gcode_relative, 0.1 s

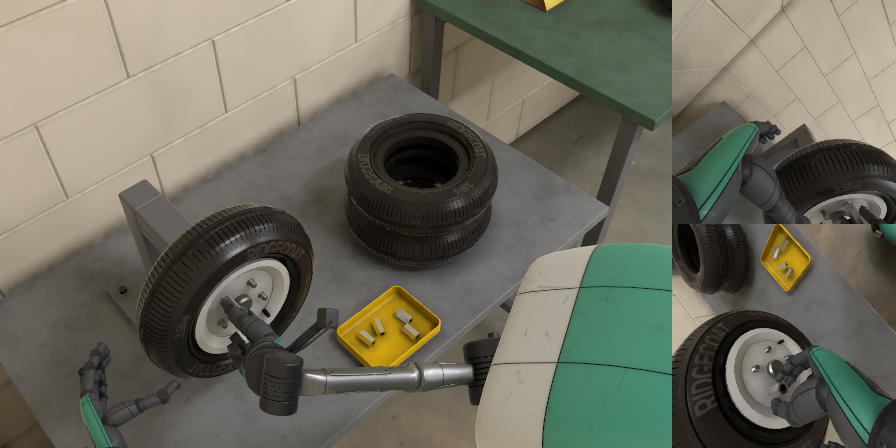R 586 -21 304, 99 -16 -1, -6 -34 -94, 22, tips 15 28 124, 24 65 125, 6 65 125, -10 40 66, -21 39 60. L 646 126 275, 19 -98 -1, -98 -19 1, 96, tips 15 21 118, 21 -115 119, 4 -115 120, -13 -116 117, -28 -113 96. Base. Camera 25 358 1208, 45 -50 -74, -77 -64 -4

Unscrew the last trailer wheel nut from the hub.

T1 G91 G1 X1.0 Y0.2 Z-0.7 A12.6 B-1.9 C-0.2 S15.1
T1 M100 (thumb) 0.1 2.4 0.0
T1 M100 (index) 0.0 -2.6 0.0
T1 M100 (middle) 0.0 -2.7 0.0
